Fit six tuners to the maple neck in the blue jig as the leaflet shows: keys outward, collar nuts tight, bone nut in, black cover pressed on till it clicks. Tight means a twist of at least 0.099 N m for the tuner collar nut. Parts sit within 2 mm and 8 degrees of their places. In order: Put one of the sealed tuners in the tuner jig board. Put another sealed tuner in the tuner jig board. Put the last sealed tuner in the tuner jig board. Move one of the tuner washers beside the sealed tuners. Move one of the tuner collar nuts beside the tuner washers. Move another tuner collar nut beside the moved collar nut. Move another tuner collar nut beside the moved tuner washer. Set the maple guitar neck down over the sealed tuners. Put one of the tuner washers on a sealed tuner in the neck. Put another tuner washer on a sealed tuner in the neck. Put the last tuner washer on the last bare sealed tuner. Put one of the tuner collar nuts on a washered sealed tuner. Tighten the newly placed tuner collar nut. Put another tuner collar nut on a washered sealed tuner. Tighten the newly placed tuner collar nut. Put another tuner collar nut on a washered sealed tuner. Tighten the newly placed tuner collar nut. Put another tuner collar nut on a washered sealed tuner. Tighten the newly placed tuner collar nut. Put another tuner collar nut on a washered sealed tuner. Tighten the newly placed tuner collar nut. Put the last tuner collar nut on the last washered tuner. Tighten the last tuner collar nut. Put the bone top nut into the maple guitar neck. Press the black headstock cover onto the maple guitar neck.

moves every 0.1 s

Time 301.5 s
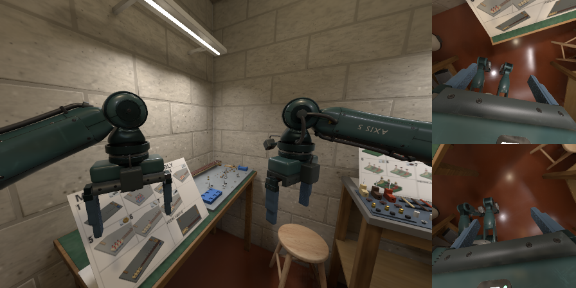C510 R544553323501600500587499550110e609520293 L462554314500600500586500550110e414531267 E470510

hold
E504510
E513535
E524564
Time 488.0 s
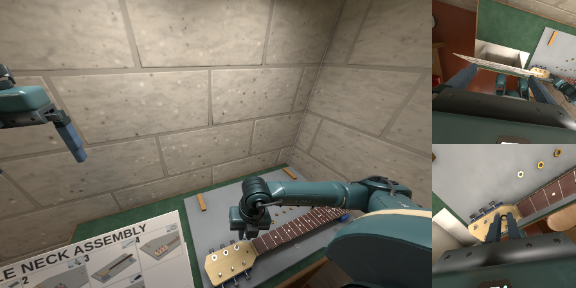C532 R522629309500600500600500499014e597576306 L420545300500600500593500537110e380512241 E478532

R463502463
R467504466
R472506471
R478508478
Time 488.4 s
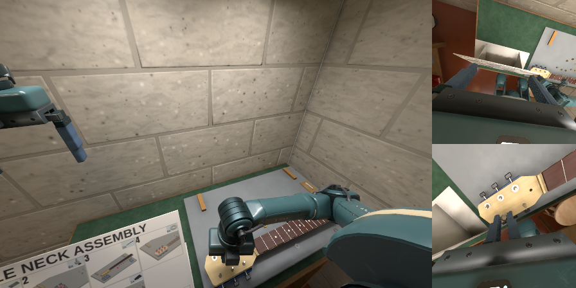C532 R508630295500600500600500499014e580588310 L420545300500600500593500537110e380512241 E478532

R484510483
R491510490
R496509496
R498506499
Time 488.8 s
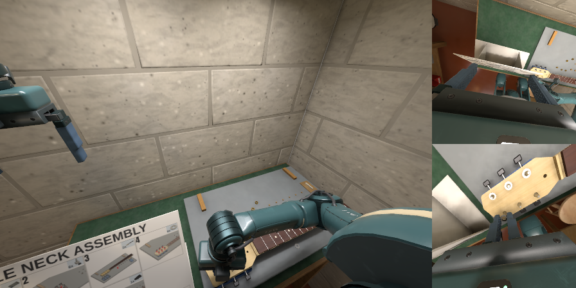C532 R503634290500600500600500499014e574592309 L421545300500600500593500537110e380512241 E478532

hold
R500500500
hold
hold
R501502500
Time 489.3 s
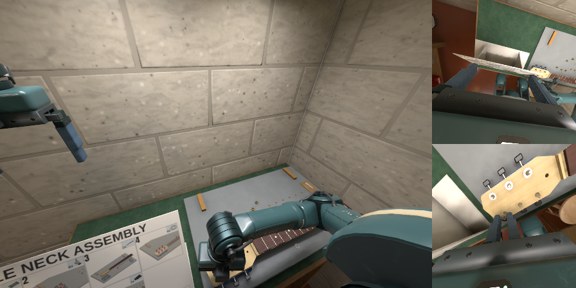C532 R503635290500600500600500499014e574593309 L420545300500600500593500537110e380512241 E478532

R502504500
R501506500
R500506499
R500506499
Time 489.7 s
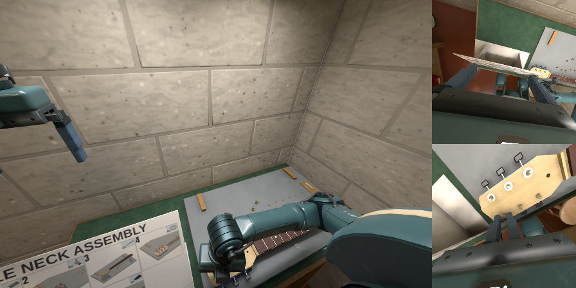C532 R503637290500600500600500499014e575593309 L420545300500600500593500537110e380512241 E478532

R500506500
R500506500
R500505500
R500505500
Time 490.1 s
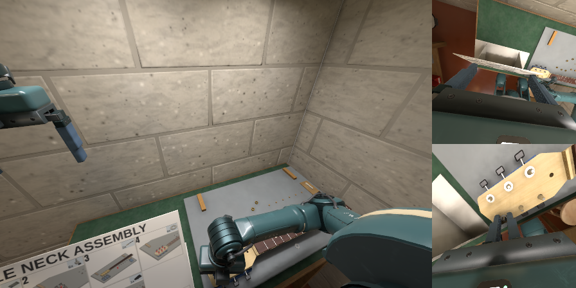C532 R503640290500600500600500499014e575593308 L420545300500600500593500537110e380512241 E478532

R500506500
hold
hold
R500500500
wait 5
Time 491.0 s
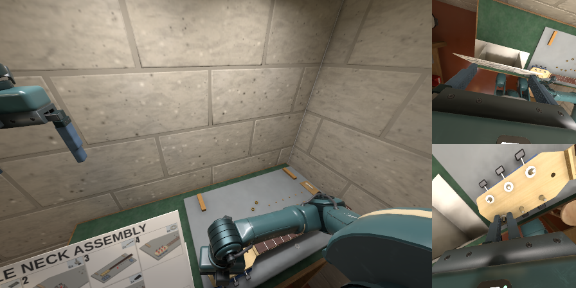C532 R503641290500600500600500499014e576594308 L420545300500600500593500537110e380512241 E478532

R500500500500500500508
hold
hold
hold
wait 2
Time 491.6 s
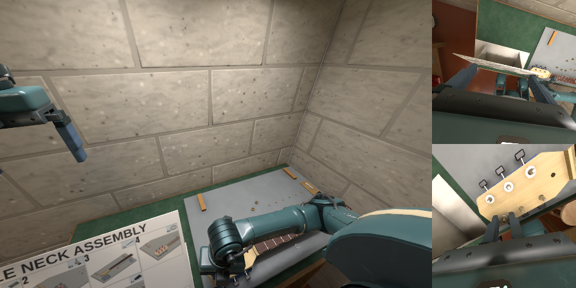C532 R503641290500600500600500499022e576594308 L420545300500600500593500537110e380512241 E478532

R500494500
R501486501
R506478505500499500500
R514475512500498500505
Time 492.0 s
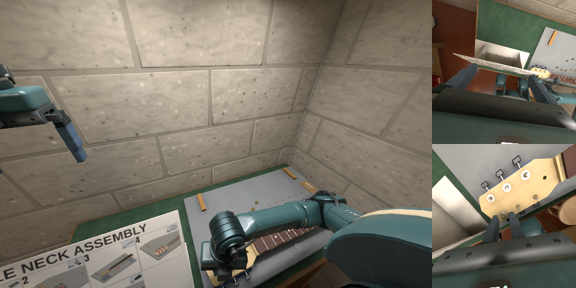C532 R505634291500600500600500500022e576592309 L420545300500600500593500537110e380512241 E478532

R526478521500496500500
R537484529500494500500
R545489531500493500497
R549493529500493499500
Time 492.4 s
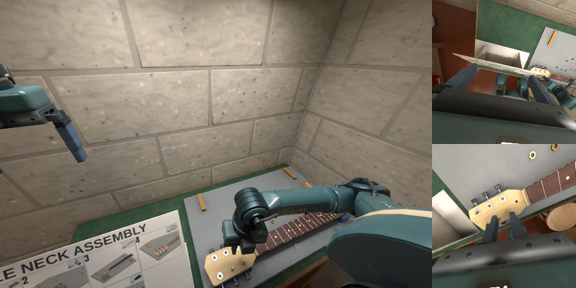C532 R521627302499600500600501509024e593579308 L420545300500600500593500537110e380512241 E478532

R551496526500492499500
R553499523500492500500
R554501518500493500500
R555503514500493500500
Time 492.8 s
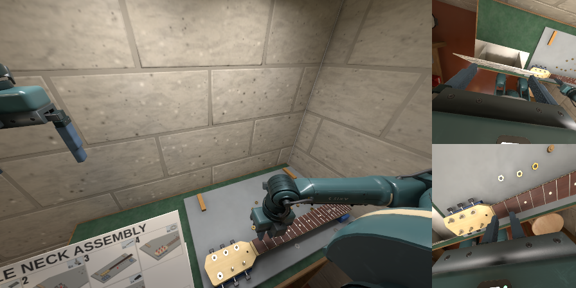C532 R543627311500600499598501520024e613560296 L420545300500600500593500537110e380512241 E478532

R556505509501492500500
R555506505501492500500
R550508501500494500500
R544511499500495500500
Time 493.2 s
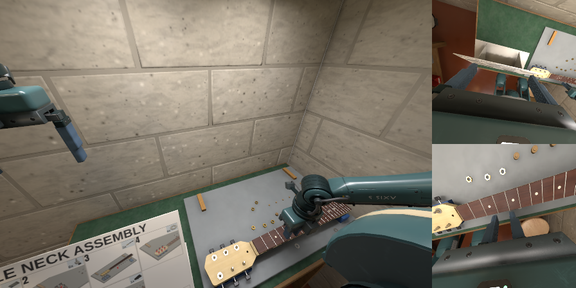C532 R565630313499600500596501529024e622540281 L420545300500600500593500537110e380512241 E478532

R533513498500496500500
R524514497500497499500
R514513498500498499500
R506511499
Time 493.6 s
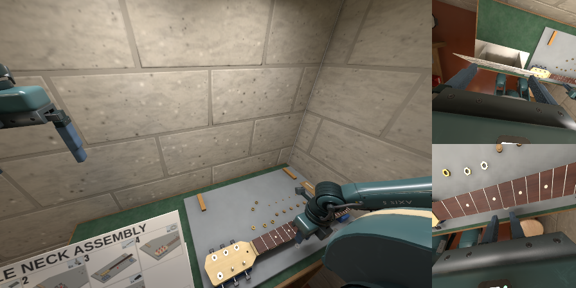C532 R574635312500600500594500534024e623535278 L420545300500600500593500537110e380512241 E478532

hold
R500502500
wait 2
R501503501500499500503
R503506502
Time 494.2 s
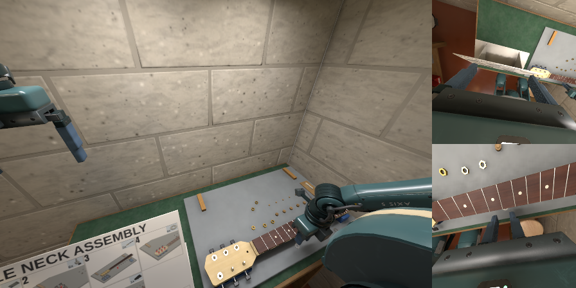C532 R575636312500600500594500534027e623535278 L420545300500600500593500537110e380512241 E478532

R503509501500499500495
R501512500
R500515500
R500516500
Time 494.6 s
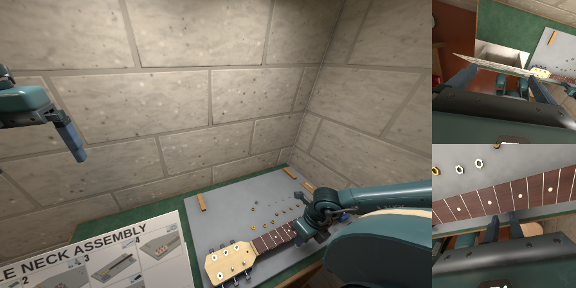C532 R575641312500600500594500535022e623538280 L420545300500600500593500537110e380512241 E478532

R500514500
R500512500
R500507500
hold
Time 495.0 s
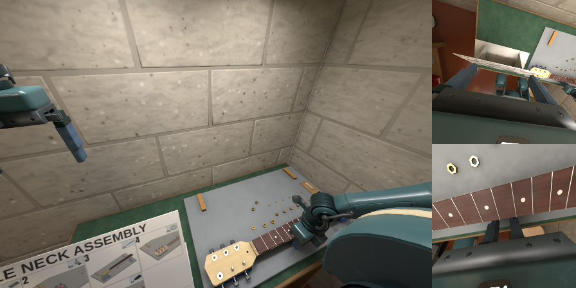C532 R575646312500600500594500535022e622542282 L420545300500600500593500537110e380512241 E478532

hold
hold
R500502500
R500504500
R500506499
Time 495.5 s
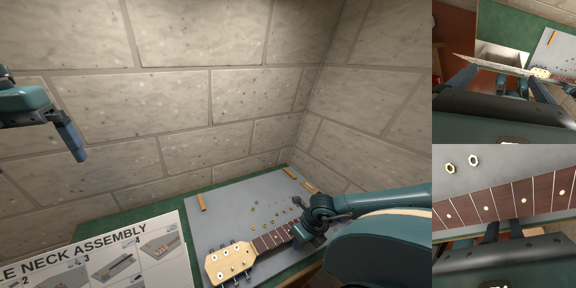C532 R575647312500600500594500535022e622542282 L420545300500600500593500537110e380512241 E478532

R500506500
R500506500
R500505500
R500505500
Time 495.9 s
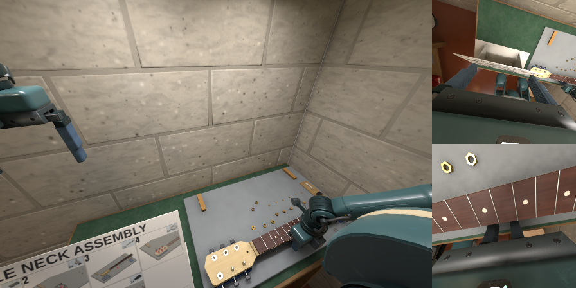C532 R576649312500600500594500535022e622544283 L420545300500600500593500537110e380512241 E478532

R500500500
hold
hold
hold
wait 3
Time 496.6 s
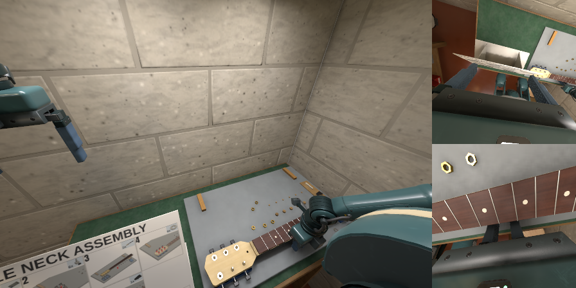C532 R576649312500600500594500535022e622543283 L420545300500600500593500537110e380512241 E478532

R500500500500500500490
hold
hold
hold
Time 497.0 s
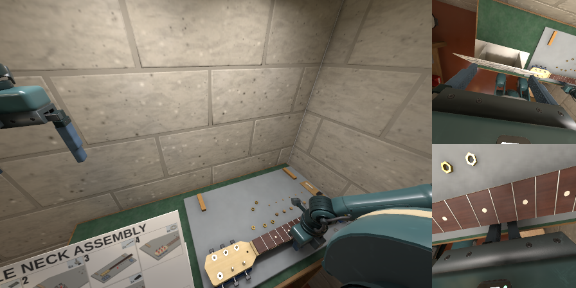C532 R576649312500600500594500535014e622544283 L420545300500600500593500537110e380512241 E478532

hold
R500500500500500500497
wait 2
R500493500
R500485500
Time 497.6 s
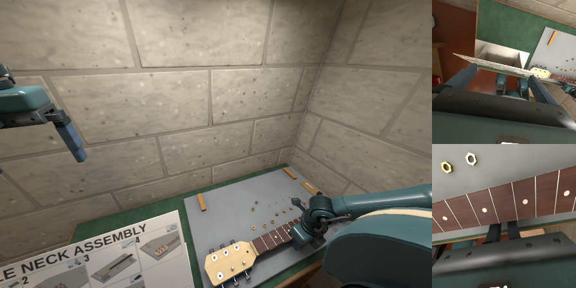C532 R575648312500600500594500535014e622543282 L421545300500600500593500537110e380512241 E478532

R500474500
R498466501
R485464504
R469468505
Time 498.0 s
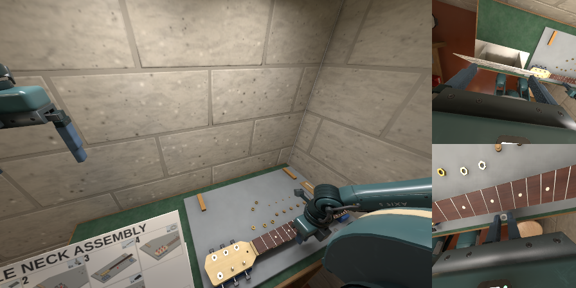C532 R573635312500600500594500535014e623536279 L420545300500600500593500537110e380512241 E478532

R455476504
R448484502
R445491497
R445495492
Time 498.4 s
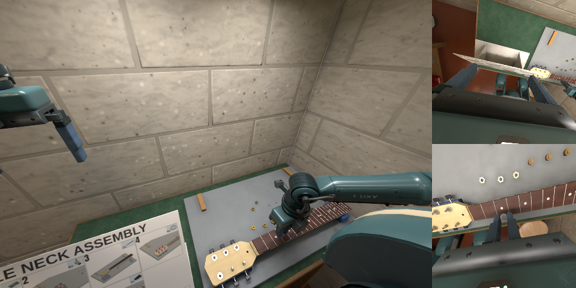C532 R553628313500600500594500535014e619550288 L420545300500600500593500537110e380512241 E478532

R445498485
R447500480
R450502476e460545529
R453504473
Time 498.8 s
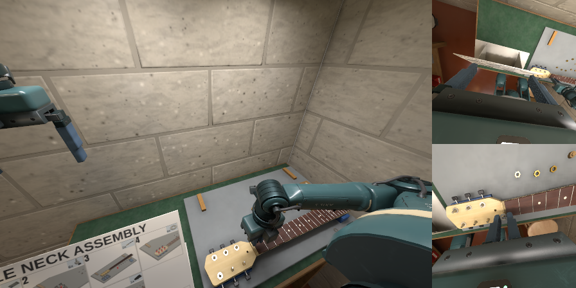C532 R530628306500600500594500534014e605571301 L420545300500600500593500537110e380512241 E478532

R460506473
R466508474
R475510478
R482512483500501501500
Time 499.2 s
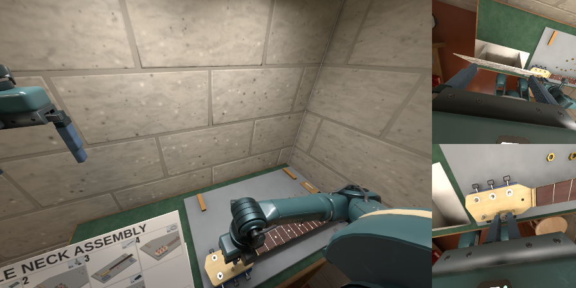C532 R516631295500600500594500534014e589585307 L420545300500600500593500537110e380512241 E478532

R489511490
R495509495
R499506498
hold
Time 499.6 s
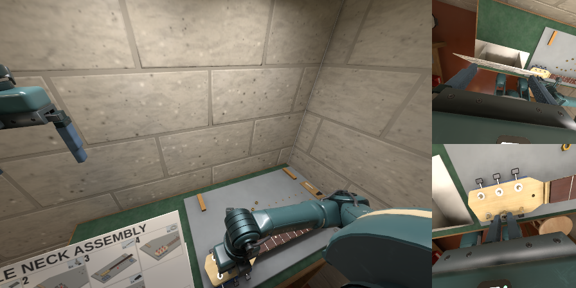C532 R513635293500600500594500533014e586588306 L420545300500600500593500537110e380512241 E478532

R500500501
hold
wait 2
R500501500
R501503500
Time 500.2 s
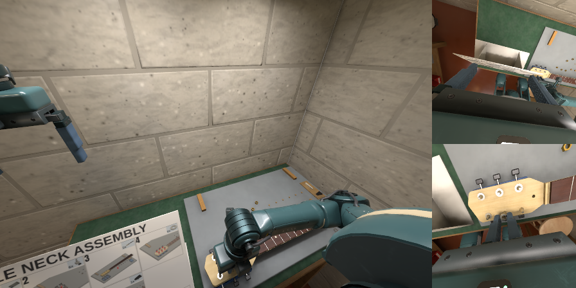C532 R513636293500600500594500533014e586588306 L420545300500600500593500537110e380512241 E478532

R501505500
R501506500
R500506499
R500506499
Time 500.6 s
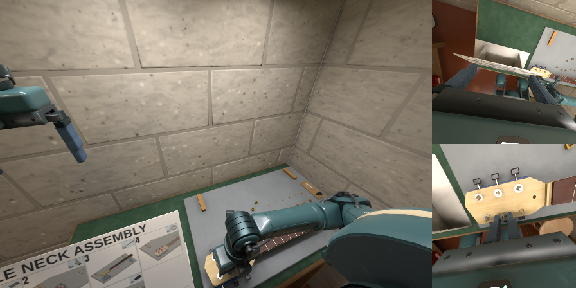C532 R513638293500600500594500533014e587589306 L420545300500600500593500537110e380512241 E478532

R499505500
R500505500
R500506500
R500506500
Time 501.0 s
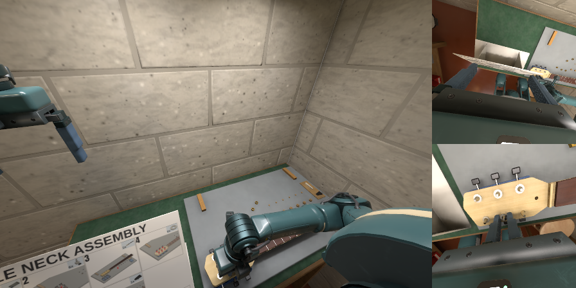C532 R513640293500600500594500533014e587589305 L420545300500600500593500537110e380512241 E478532

R500504500
R500502500
R500500500
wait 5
R500500500500500500508
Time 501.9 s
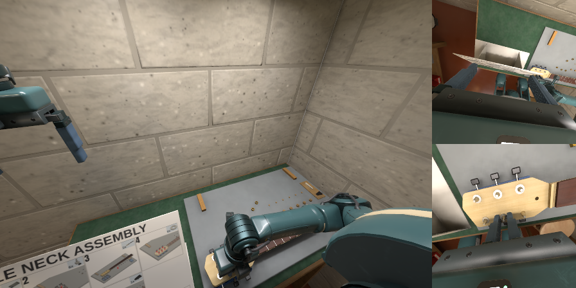C532 R513641293500600500594500533015e587589305 L420545300500600500593500537110e380512241 E478532

hold
hold
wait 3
R500494500
R501486501
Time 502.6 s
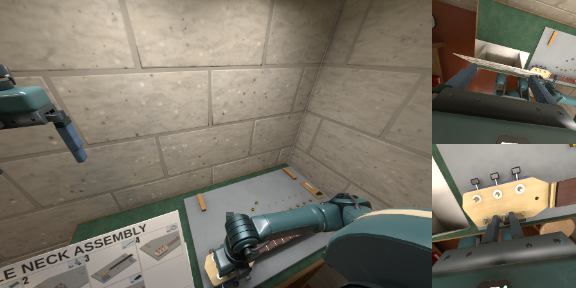C532 R513640293500600500594500533022e587589305 L420545300500600500593500537110e380512241 E478532

R504477504
R510472509500501499505
R523475520500503499500
R534481530499504500500
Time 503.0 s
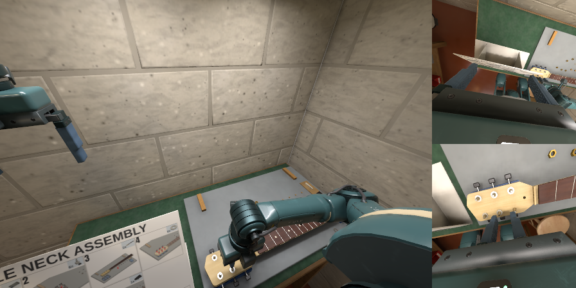C532 R518630297500600500595500532027e591583307 L420545300500600500593500537110e380512241 E478532

R542487536499505500497
R543490536500505500500
R545493536500505500500
R546494534500505500500
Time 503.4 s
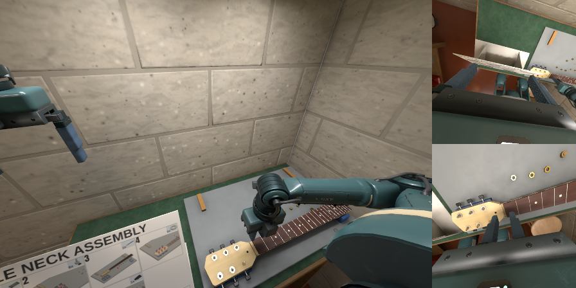C532 R536625311500600499597501525024e609565299 L420545300500600500593500537110e380512241 E478532

R548495533500506499500
R548496531500507499500
R550498529500507500500
R551498527501507500500
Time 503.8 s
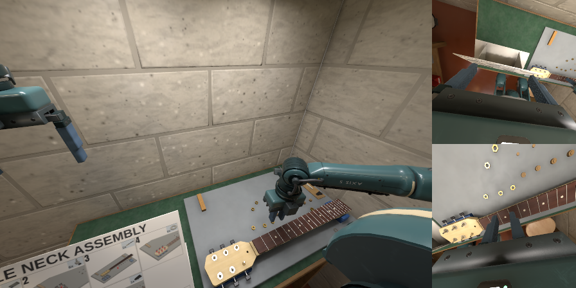C532 R556623324500600499599501516024e619549289 L420545300500600500593500537110e380512241 E478532

R552499524501507499500
R554500521500507499500
R556502517500508500500
R557503513500508500500
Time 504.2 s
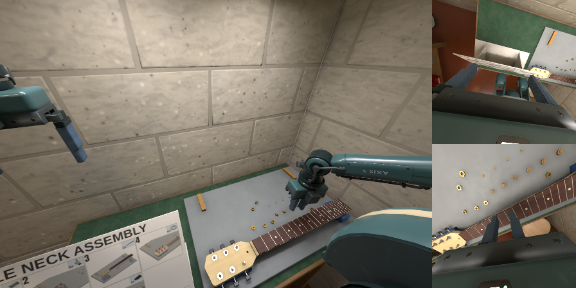C532 R579622333500600500600500506024e623538280 L420545300500600500593500537110e380512241 E478532

R556505505500508499500
R557506500500509499500
R556508493500509500500e502485484
R553511488500509500500
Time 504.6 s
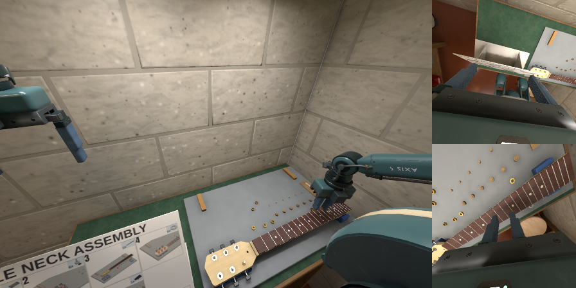C532 R602625333500600499600500494024e624530274 L420545300500600500593500537110e380512241 E478532

R545514485500508500500
R538516483500507499500
R527517484500505499500
R518518488500503500500
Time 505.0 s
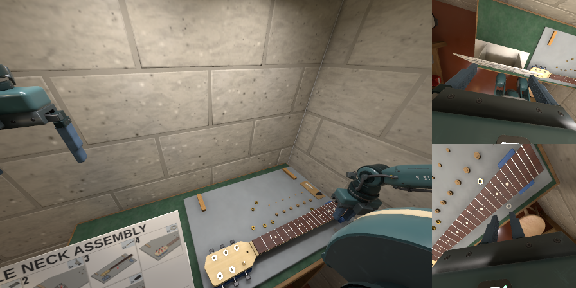C532 R618631326500600500599500484024e624527270 L420545300500600500593500537110e380512241 E478532

R509516493500502500500
R503512497
R501506499
hold
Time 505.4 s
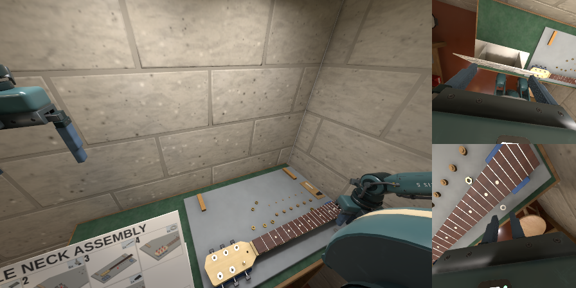C532 R621636324500600500598500482024e624528272 L420545300500600500593500537110e380512241 E478532

hold
hold
R498503500500499500503
R497505501
R497509500500500500496
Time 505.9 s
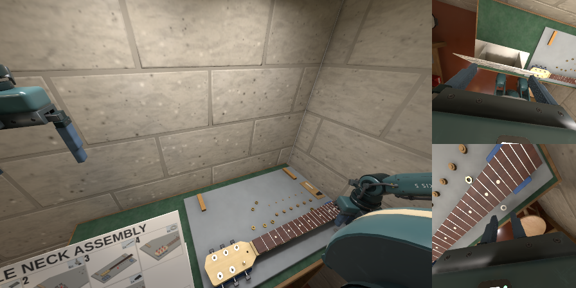C532 R620637324500600500599500483027e624529272 L420545300500600500593500537110e380512241 E478532

R499512500
R500515500
R500515501
R500514500
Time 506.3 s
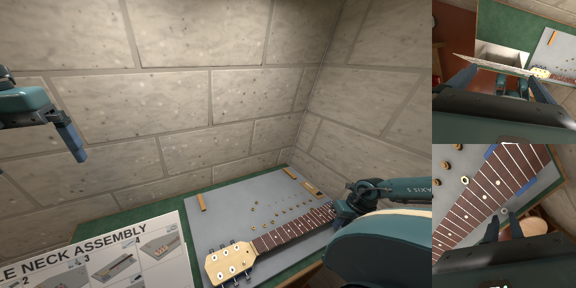C532 R620643325500600500598500482022e624532275 L420545300500600500593500537110e380512241 E478532

R500512499
hold
R500502500
hold
hold
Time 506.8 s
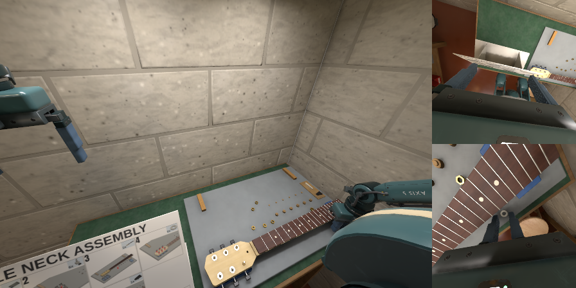C532 R620646324500600500598500482022e623534276 L420545300500600500593500537110e380512241 E478532

R500501500
R500503500
R500505500
R500506501
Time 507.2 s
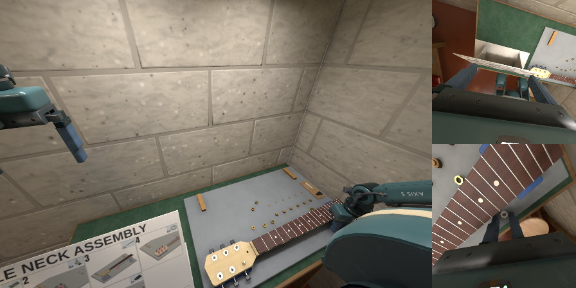C532 R620647324500600500598500482022e623535277 L420545300500600500593500537110e380512241 E478532

R500506501
R500505500
R500505500
R500500500
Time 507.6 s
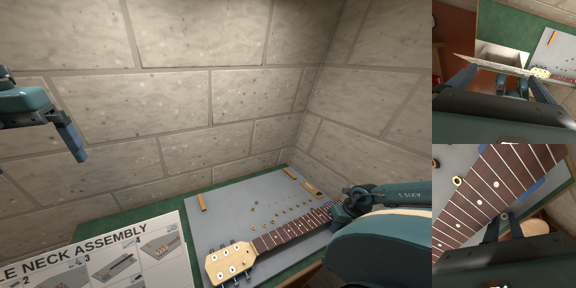C533 R622649324500600500598500483022e625537277 L422546298500600500593500538110e382513239 E478532

hold
hold
hold
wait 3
R500500500500500500491
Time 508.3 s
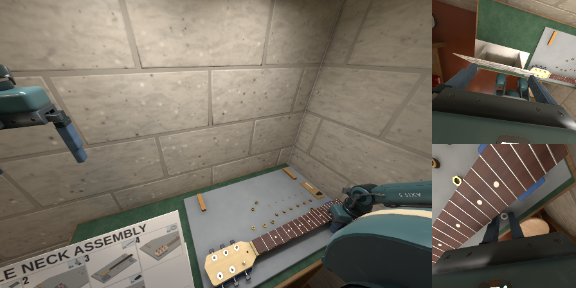C532 R620649325500600500598500482022e623536278 L420545300500600500593500537110e380512241 E478532

hold
hold
R500500500500500500497
hold
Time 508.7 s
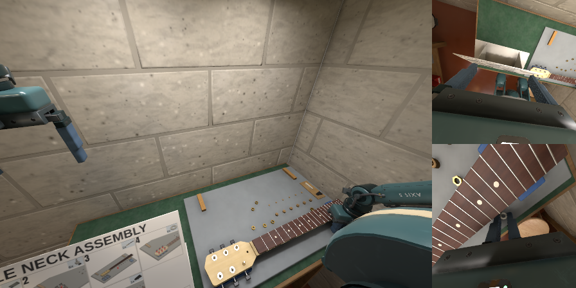C532 R620649325500600500598500482014e623536278 L420545300500600500593500537110e380512241 E478532

hold
hold
hold
R500500500500500500508
hold
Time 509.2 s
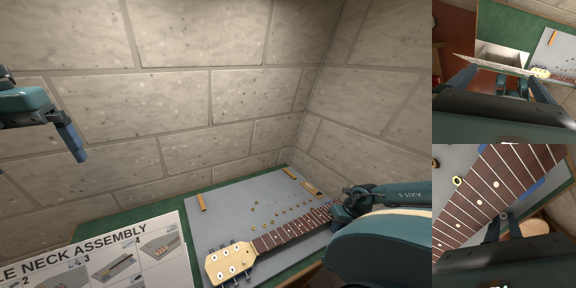C532 R620649325500600500598500482022e623536278 L420545300500600500593500537110e380512241 E478532

hold
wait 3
R500495500
R500489500
R500480500
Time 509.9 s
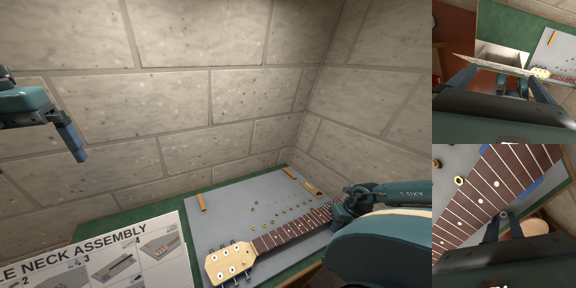C532 R620646325500600500598500482022e623535277 L420545300500600500593500537110e380512241 E478532

R500475499500500500505
R501474499
R500478500
R500488499500500500497
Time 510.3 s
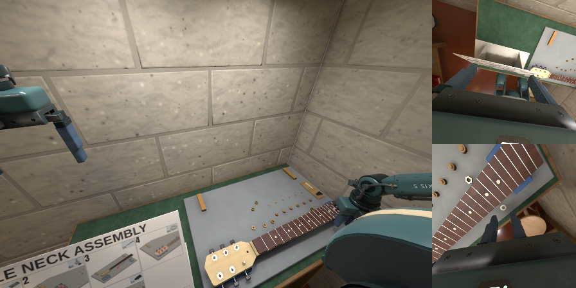C532 R620636324500600500598500482027e624528272 L420545300500600500593500537110e380512241 E478532

R500498499
hold
hold
hold
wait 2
